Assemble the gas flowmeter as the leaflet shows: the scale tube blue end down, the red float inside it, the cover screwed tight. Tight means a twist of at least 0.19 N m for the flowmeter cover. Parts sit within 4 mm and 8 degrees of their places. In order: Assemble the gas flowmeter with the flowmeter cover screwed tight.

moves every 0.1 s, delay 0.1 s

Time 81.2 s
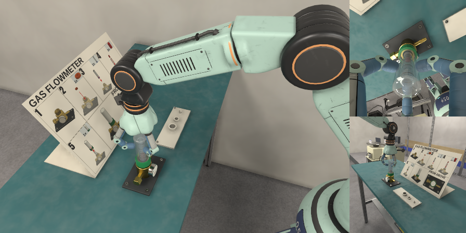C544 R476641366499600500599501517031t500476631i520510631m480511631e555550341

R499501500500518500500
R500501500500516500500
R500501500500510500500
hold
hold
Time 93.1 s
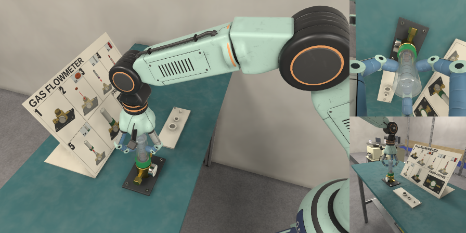C544 R476641366500600500416499554032t500475632i520511633m479511632e554550341

R500500500499519500500
R500499500500518500500
R500500500500518500500
R500500500500518500500
R500500500500518500500
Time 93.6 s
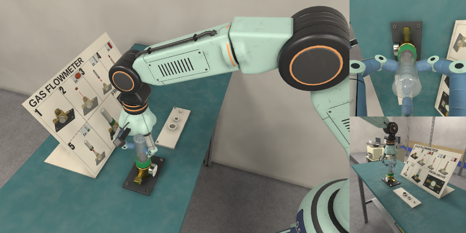C544 R476641367500600500439500579032t500475632i520511633m479511632e554550341

R500500500500517500500i496497497m504498497
R500499500500511500500
hold
hold
R500499500500507500500t500504498i495497497m505497498
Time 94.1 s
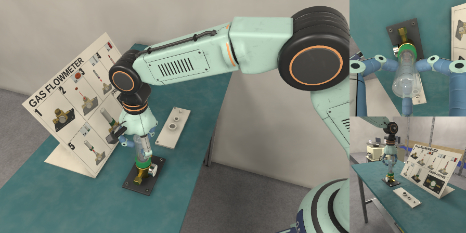C544 R476641367500600500456500590032t500475632i521511632m479511632e554550341

R500499500500515500500i494497497
R500499500500518500500t500505498i494497496m506496497
R500499500500518500500
R500500500500518500500t500503499i496498498m504497498
R500500500500519500500
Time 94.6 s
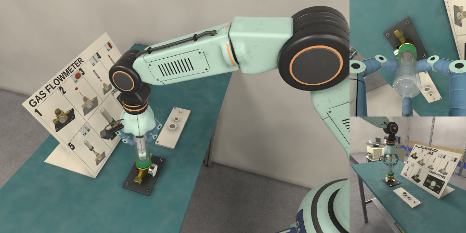C544 R476641367500600500483500599032t500475632i520511632m479511632e554550341

R500499500500519500500
R500500500500518500500t500503498
R500500500500518500500
R500500500500519500500
R500500500500518500500
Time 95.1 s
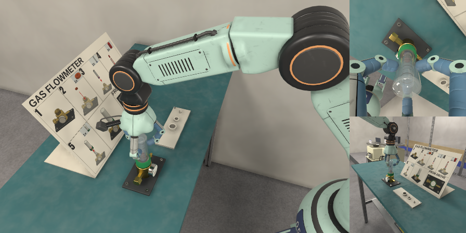C544 R476641367500600500518500598032t500475632i521511633m479511632e554550341

R500499499500518500500
R500499499500518500500
R500500500500518500500
R500500500500518500500
R500500500500518500500
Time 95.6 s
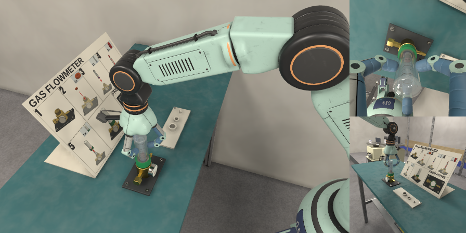C544 R476642366500600500551500586032t500475632i521511633m479511632e554550341

R499499500500518500500
R499499500500518500500
R500500500500518500500
R500500500500518500500i494497497m505496497
R499500500500518500500i495497497
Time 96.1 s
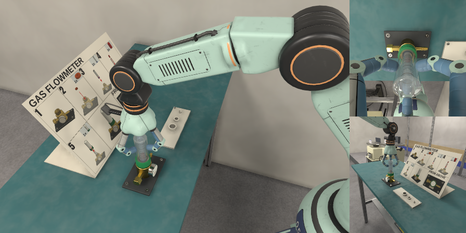C544 R476642366500600500577500564032t500475632i521511633m479511633e554550341

R499500500500519500500t500503499m504497498
R499499500500519500500m504497497
R499499500500518500500i495497497m505496497
R500500500500518500500t500504498i494497496m506496496
R500500500500518500500m507495496
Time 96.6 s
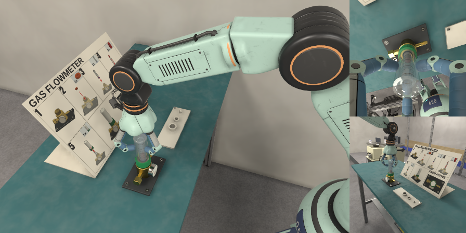C544 R476642366500600500594500534032t500475632i520511632m479511632e554550341

R500499500500518500500
R500499500500518500500t500503499i496498498m504497498
R499499500500518500500
R499499500500517500500
R500500500500510500500i495497497
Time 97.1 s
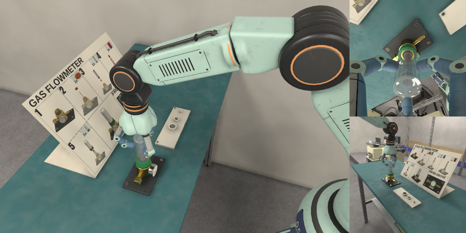C544 R476641366499600500600501499032t500475632i520512633m479511632e554550341

Rt500503498i494496497m505496497
R500500500500501500500i495497497
hold
Rt500502499m504496498
Ri497498498m503497498
R499499500t500501500i499499500m501499500
Rt500499500i501501500m499501500
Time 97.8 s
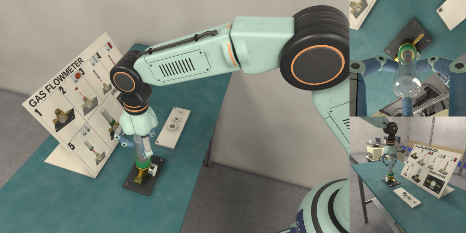C544 R476641366499600500600501493033t500475632i521511633m479511632e555550341

Rt500497500i502501500m498501500
R500500500
Rt500499500
Rt500498500i502501500m498501500
Ri503502500m497502500
Rm498502500
hold
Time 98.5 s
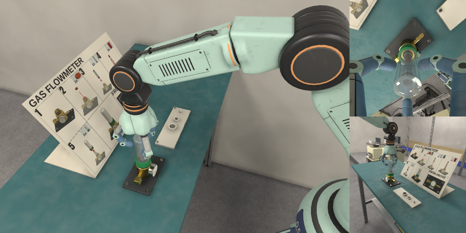C544 R476641366499600500600501493041t500471632i524514633m475514633e555550341

Rt500497500i502502500m498502500
hold
Rt500498500m498501500
hold
R500499500500498500500
R500499500500491500500
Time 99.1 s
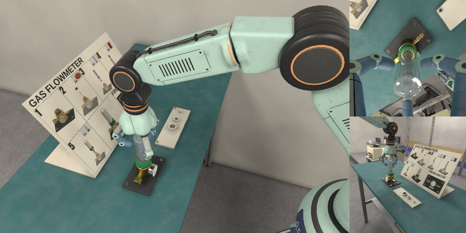C544 R476641366499600500600501493047t500468632i527516633m473516633e555550341

R500500500500483500500
R500500500500473500500
R500500500500464500500
R500500500500458500500
R500500500500453500500
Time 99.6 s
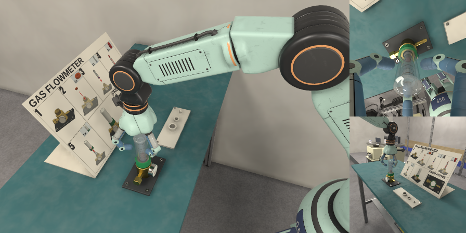C544 R476641366499600500595501532047t500468632i527516633m473516633e555550341

R500500500500452500500
R500500500500451500500
R500500500500451500500
R500500500500451500500
R500501500500451500500
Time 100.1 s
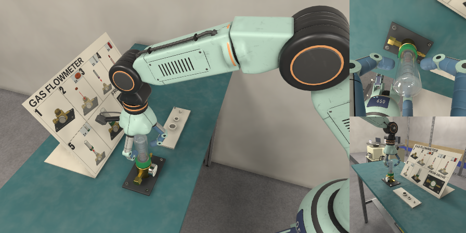C544 R476641366500600500532500595047t500468632i527516633m473516633e554550341

R500501500500452500500
R500500500500450500500
R500499500500450500500
R500500500500451500500
R500500500500450500500
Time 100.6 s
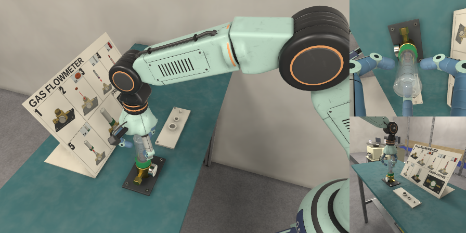C544 R476641366500600500443500582047t500468632i527516633m473516633e554550341

R500500500500452500500
R500500500500451500500
R500500500500451500500
R500500500500451500500
R500500500500451500500
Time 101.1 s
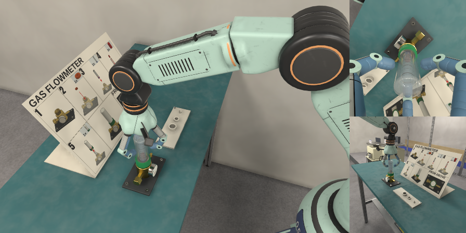C544 R476641366500600500400500502047t500468632i527516633m473516633e554550341

R500500500500452500500
R500500500500451500500
R500500500500451500500
R500500500501451500500
R500500500501451500500
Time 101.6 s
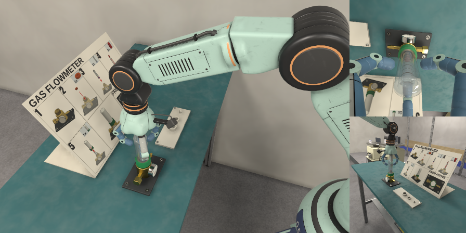C544 R476641366500600500438500421047t500468632i527516633m473516633e554550341

R500500500500452500500
R500500500500450500500
R500500500500450500500
R500500500500451500500
R500500500500455500500
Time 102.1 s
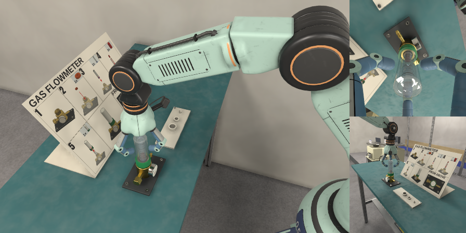C544 R476641366500600500528500404047t500468632i527516633m473516633e554550341

R500500500500461500500
R500500500500470500500
R500500500500478500500
R500500500500489500500
hold
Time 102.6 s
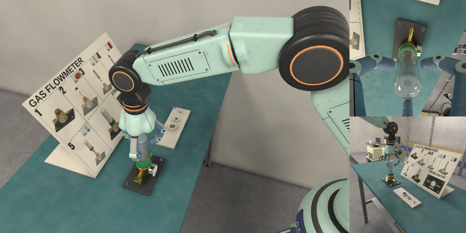C544 R476641366500600500581500442047t500468632i527516633m473516633e554550341

R500500500500500500500
Rt500504501i495497500m505497500
hold
Rt500503500
Rt500506500i495497500m505497500
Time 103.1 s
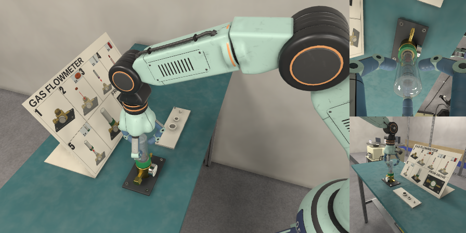C544 R476641366500600500583500444039t500472633i523514633m477513633e554550341

Ri495497500m505497500
Rt500505500m502499500
Rt500499499i498499498m502499498
Rt500501498i495497497m505497497
Rt500504497i493496495m508496495
Ri492495495
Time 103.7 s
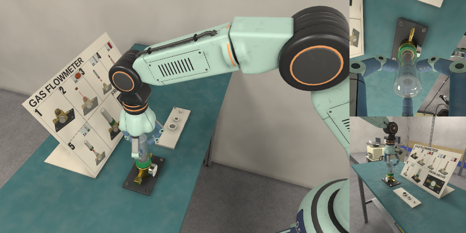C544 R476641366500600500583500444032t500475632i520512633m479512632e554550341

Rm508496496
hold
Rm507496496
Ri492496496
hold
R500499500500501500500
R500499500500507500500
R499500500500514500500
R499500500500518500500
R500499500500519500500
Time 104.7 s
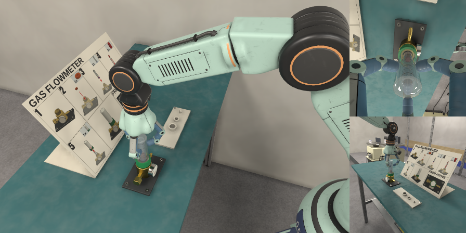C544 R476641366500600500574500433031t500476632i520511632m480512632e554550341

R500500500500519500500
R500500500500518500500
R500499500500518500500
R500500500500518500500
R500500500500518500500
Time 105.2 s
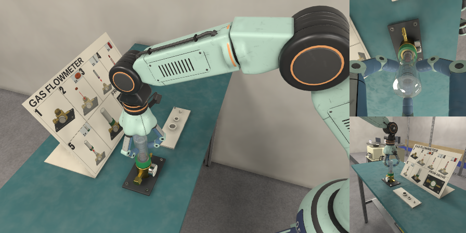C544 R476641366500600500546500411031t500476632i520511632m480512632e554550341

R500500500500518500500
R499500500500518500500
R499500500500518500500
R500500500500519500500
R500500500500519500500
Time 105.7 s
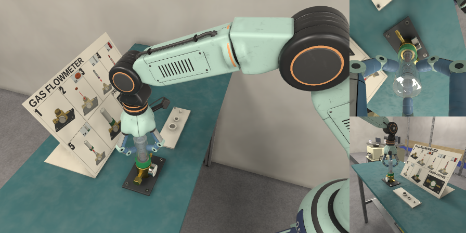C544 R476642366500600500513501401031t500476632i520511632m480512632e554550341

R499500500500518500500
R499500500500518500500
R500500500500518500500
R500500500499518500500
R499500500499518500500
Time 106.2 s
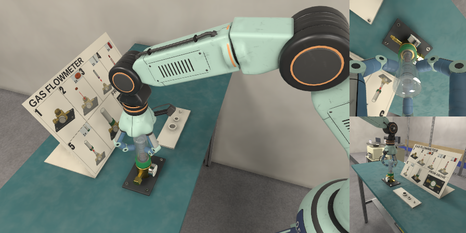C544 R476642366500600500478500402031t500476632i520511632m480512632e554550341

R500500500500517500500
R500500500500510500500i491498496m506495497
R500500500500503500500
hold
hold
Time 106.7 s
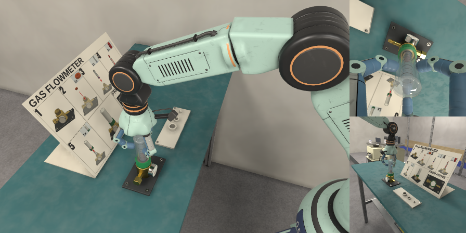C544 R476642366500600500459500409031t500476632i520512632m479511632e554550341

R499500500500508500500
R499500500500516500500
R500500501500518500500
R500500501500518500500
R499500500500518500500
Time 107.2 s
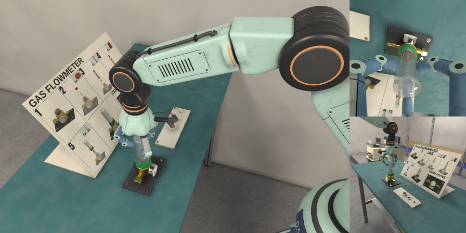C544 R476642366500600500440500420031t500476632i520512632m479511632e554550341

R499500500500518500500
R500500501500519500500
R500500501500519500500
R500500501500518500500
R500500500500518500500i493496496m507496496
